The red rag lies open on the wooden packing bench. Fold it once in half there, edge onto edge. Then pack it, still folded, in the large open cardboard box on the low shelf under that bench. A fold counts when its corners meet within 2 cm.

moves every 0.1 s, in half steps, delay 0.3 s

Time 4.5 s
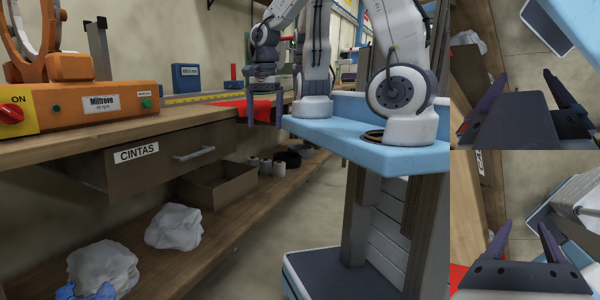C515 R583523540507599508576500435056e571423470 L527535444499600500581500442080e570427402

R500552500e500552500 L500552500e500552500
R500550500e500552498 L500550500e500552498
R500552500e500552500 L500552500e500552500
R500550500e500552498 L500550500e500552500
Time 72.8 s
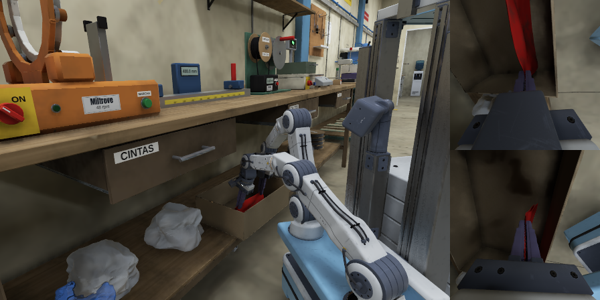C515 R539644564485598511577518438002e565538499 L509644528479595524565532431003e556573448

R456538536 L456538536513498511500
R460538532 L458538534513498509500
R463538530 L460538532511498509500
R465536528 L463538528511498509500
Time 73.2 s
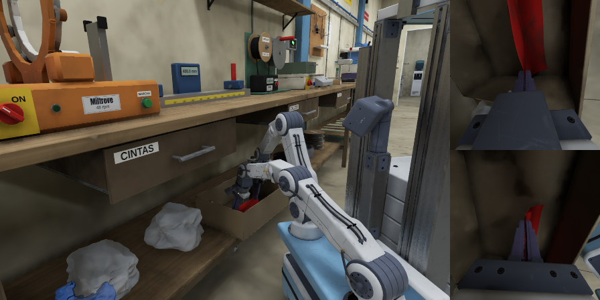C515 R532652570487599511576517438002e561542509 L502652534474592530564540434003e553579450

R467536527 L467538527509498509500
R469534523500500498500 L471534523509498507500
R476532520 L476528520509498507500
R483520512 L483518512
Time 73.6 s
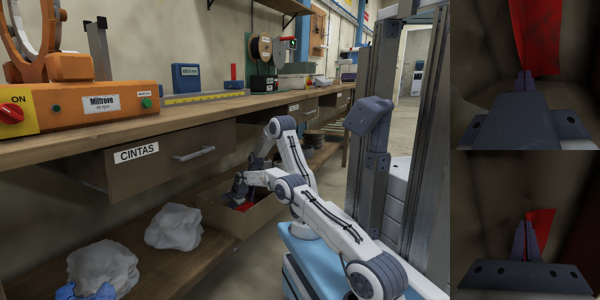C515 R526659575487599511576517438002e556547517 L496659539469588535563547438003e550587453

L491510507
R498502502
hold
hold
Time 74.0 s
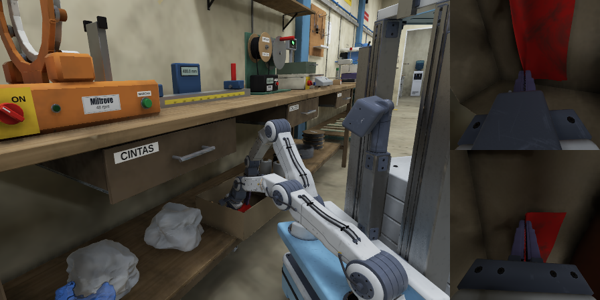C515 R522664578488599511576516438002e552551522 L492663542465585539562552441003e549593455

hold
R491512507498500498500 L500500500500500500534
R482522514494500495500
R476530518495500493500
R478524518497500494500
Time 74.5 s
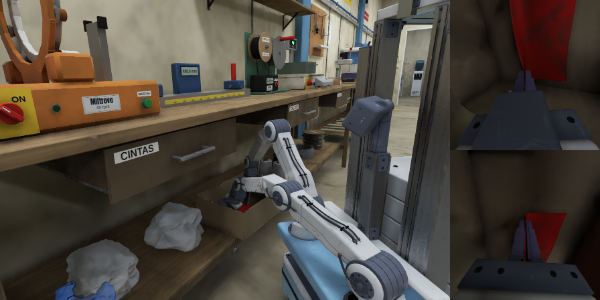C515 R522664578487599511576517438002e552551522 L492663543465585539561552441003e549594455

R487516511498500496500
hold
hold
hold
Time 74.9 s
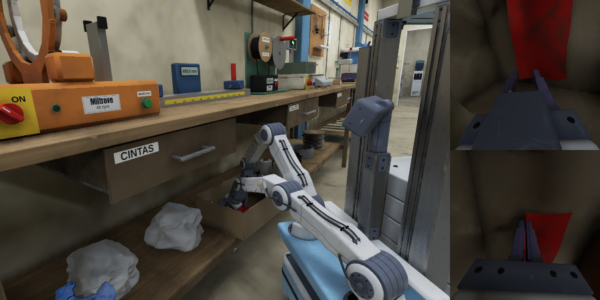C515 R518668581491599508577512437002e548556526 L492663543465585539561552441037e549594455

hold
R500496500500500500540
R500494500500500500540
R500486498500500500530
R502482498
R507472495
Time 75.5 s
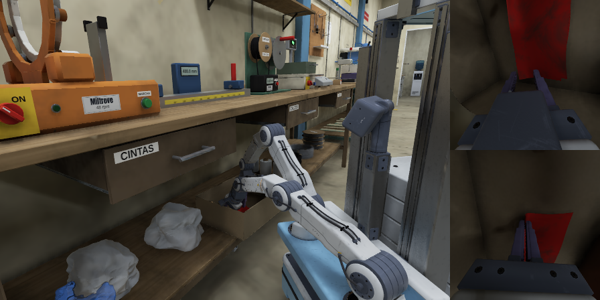C515 R518669581491599508577512437014e547557527 L492663543465585539561552441037e549594455

R509464493 L502496498
R515452488502500502500 L509478493498502498500
R524444480502500504500 L515456488494504495500
R533436473503500506500 L522434482493504493500
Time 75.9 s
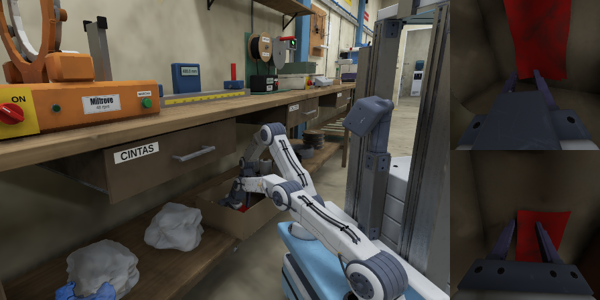C515 R518666581491599508577512437044e548555526 L492663543465585539561552441037e549594455

R540430468505500507500 L526426479491504493500
R544424466505500507500 L531416475491506493500
R544418466505500507500 L535414474491506493500
R542412466 L535408472491506493500
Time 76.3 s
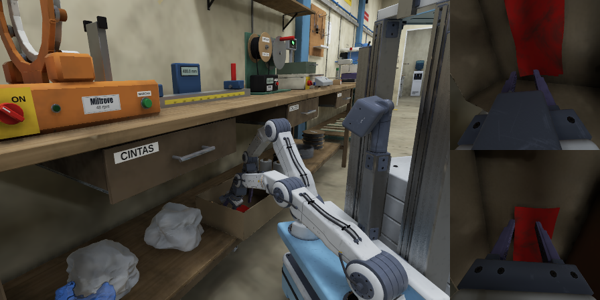C515 R522657578489599509577514437044e553549519 L494658541468587537562549439037e549589454

R540408468502500504500 L537408470491504493500
R537406470 L537406470491504493500
R535410472 L537410472491504493500
R524438478500500500500 L526436481
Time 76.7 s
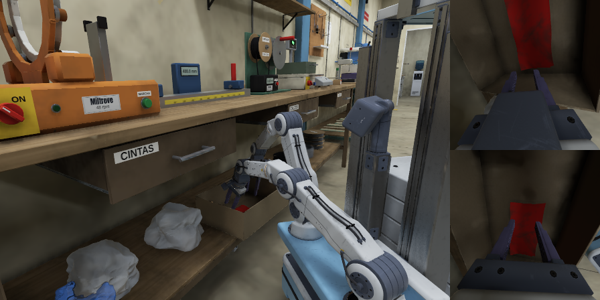C515 R529643572485598512576519438044e560541507 L499643536472590534561544434037e552580450

R513468489
hold
hold
hold
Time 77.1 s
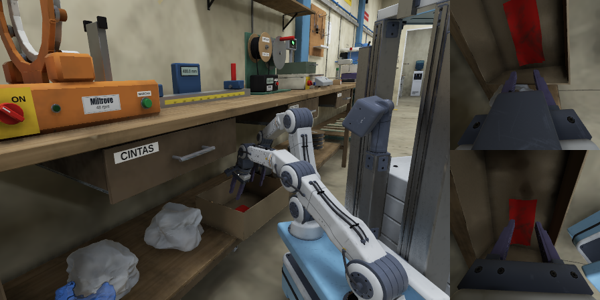C515 R535628567484598513576521438044e566537495 L505628532476592530561538431037e554574448

R500500500
R503500486503500494506 L504498480498498498500
R508498461503500486500 L514496447496496498500
R513498435506500479500 L523494416492492495500
R516498423507502475500 L529494396490490495500
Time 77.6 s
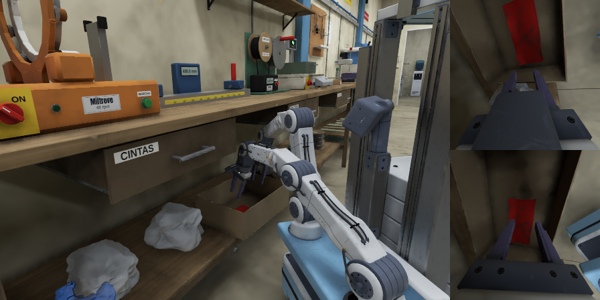C515 R535627567484598513576520438044e566537494 L506627531476593529561538431037e555574448

R516500423507502473500 L530496391491488493500
R514502425505502472500 L530498387491488491500
R514506427505502472500 L528502384489488491500
R512510429507504475500 L528504384487488489500
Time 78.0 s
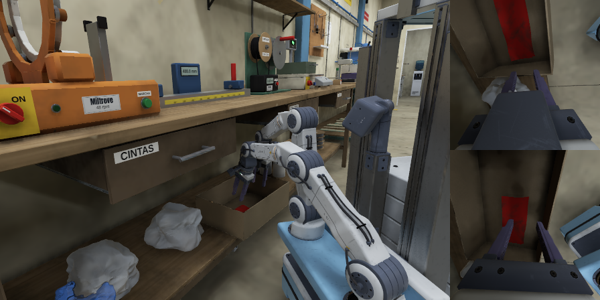C515 R537627558494599516577514438050e568535486 L509626520477594525565534432037e558562439

R508520441506504479500 L528506384487490489500
R503534456508502483500 L526508384487488487500
R501546472505502488500 L526510386489488487500
R498552484505500492500 L524510388489488487500
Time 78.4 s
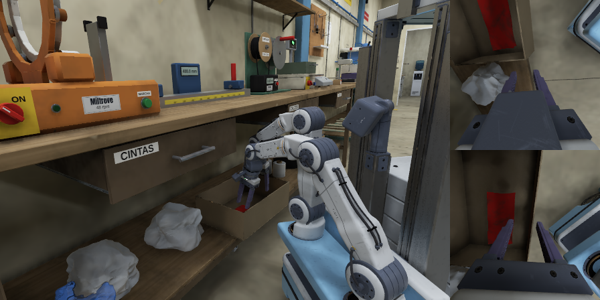C515 R539628545511598519578504437050e571535479 L513626500480596519571527435037e562550426

R497554492 L524510390489488487500
R498552496 L523512392489488487500
R498548498 L519510412491490489500
R500544500 L512506447
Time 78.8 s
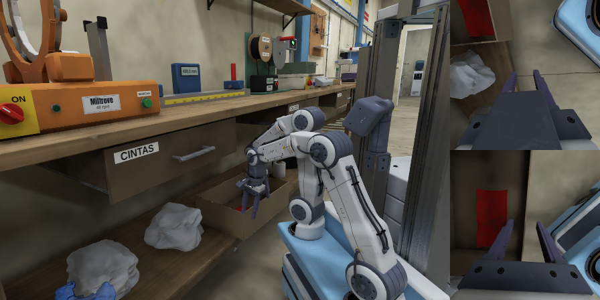C515 R539635539519595523577500436050e569535479 L517628480487598512577518439037e566543415

R500540500
R500538500
R500530498 L500500500498500500500
hold
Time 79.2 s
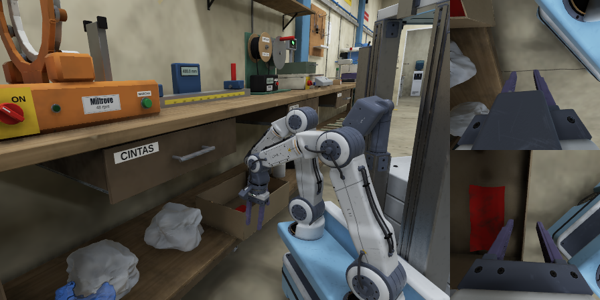C515 R539643539520595523577499437050e565535484 L521630465492600506581510443037e569540408

hold
hold
hold
R500500500500500500493
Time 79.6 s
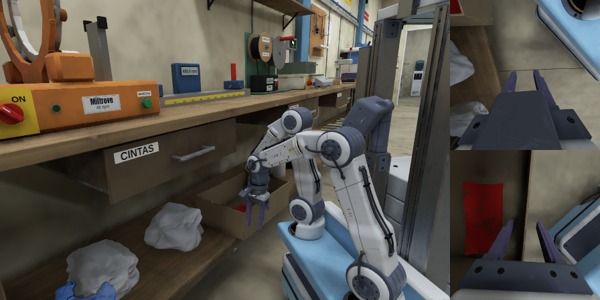C515 R539649539520595523577500437050e562536487 L521630464493600505581509443037e569540408

hold
R500500500500500500493
hold
R500500500500500500493
hold
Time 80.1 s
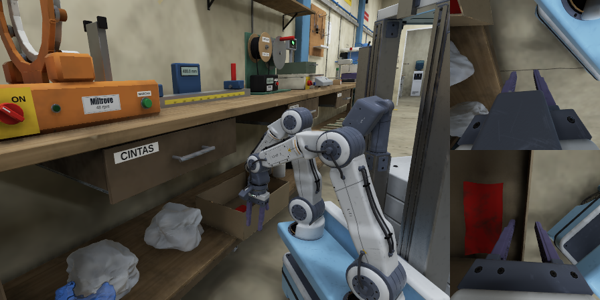C515 R539649539520595524577500437043e562536487 L521630464493600505581509442037e569540408

R500500500500500500493
hold
R500498500500500500493
hold
